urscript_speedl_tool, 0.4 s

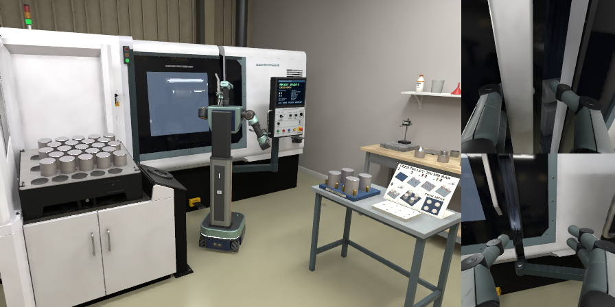R 283 610 3492, -37 0 93, 93 -1 37, 95, tips 0 -57 145, 12 55 147, -12 55 147. L -129 239 3848, -18 3 98, 98 0 18, 25, tips 0 27 146, 12 -18 145, -12 -13 144. Base. Camera 926, 0 25 97, 100 -2 0

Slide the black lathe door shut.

speedl(in_tool([0.001, -0.002, -0.001, 0.00, 0.00, 0.00]), a=5) # right
rq_move(63) # right
set_thumb([0.000, 0.000, 0.000]) # right
set_index([0.000, 0.000, 0.000]) # right
set_middle([0.000, 0.000, 0.000]) # right
speedl(in_tool([-0.024, 0.099, 0.031, -0.24, 0.01, 0.01]), a=5) # left
rq_move(195) # left
set_thumb([0.000, 0.000, 0.000]) # left
set_index([0.000, -0.014, 0.006]) # left
set_middle([0.000, -0.024, 0.006]) # left
set_base([-0.001, 0.000, 0.005])
